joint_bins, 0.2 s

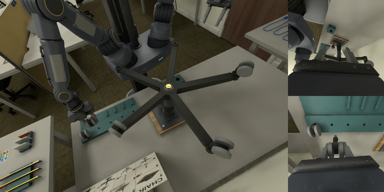R joints 26 23 -38 114 32 27 -81, 289 -513 831, 21 -2 -98, 12 99 0, 43. L joints -45 1 -77 110 16 73 -118, 334 294 1025, 9 -56 -82, 99 17 -1, 62. Torso joints 494. Base. Camera 756 -364 1426, -56 22 -80, 57 80 -18

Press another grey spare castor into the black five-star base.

85 108 101 131 92 141 170 78 128 128 128 128 128 128 128 143 128 128 128 128
